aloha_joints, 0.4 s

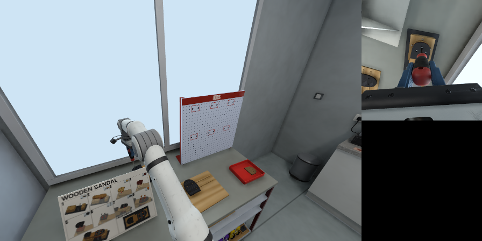R joints -12 51 55 0 73 -106, 745 147 279, 0 0 -100, 89 47 0, 31. Torso joints 560. Base. Camera 7 112 843, 82 -38 -43, -42 -91 0
[-0.209, 0.893, 0.966, 0.005, 1.281, -1.848, 0.28, 0.560, 0.000, 0.000, 0.000]

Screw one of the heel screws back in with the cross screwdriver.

[-0.209, 0.889, 0.980, 0.004, 1.265, -1.050, 0.20, 0.560, 0.000, 0.000, 0.000]
